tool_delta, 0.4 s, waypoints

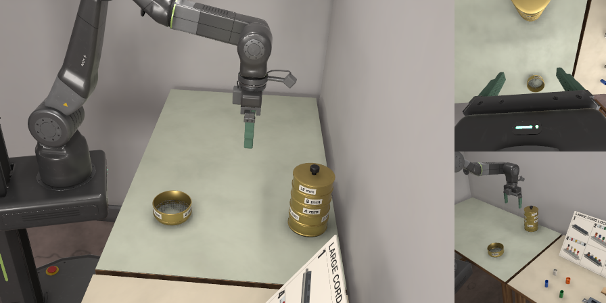R 72 607 1059, 0 100 0, -8 0 -100, 110. Base. Camera 878, 1 53 85, 100 -3 0

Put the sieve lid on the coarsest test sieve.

done
